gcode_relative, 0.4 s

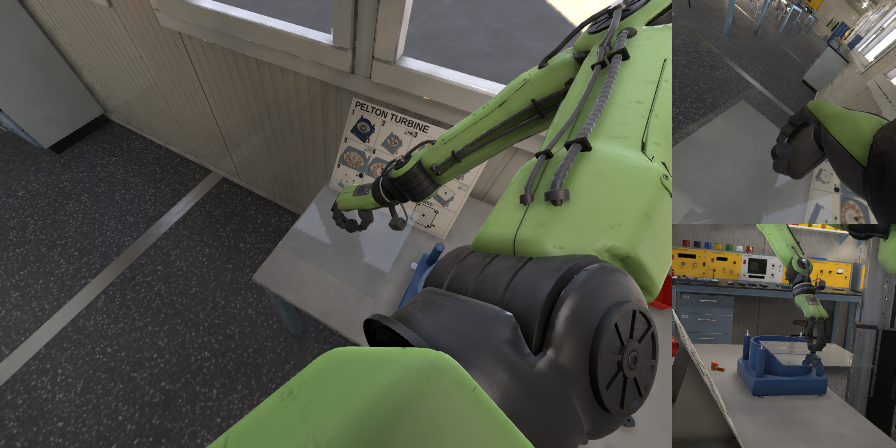R 374 -293 215, 0 0 -100, 87 49 0, 24, tips 14 27 124, 24 65 125, 6 66 125, -10 43 56. Base. Head -37 57. Camera 106 -43 786, 43 -33 -84, -61 -80 0

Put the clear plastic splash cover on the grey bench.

G91 G1 X-0.6 Y-0.9 Z-34.3 A0.0 B0.1 C-0.4 S8.6
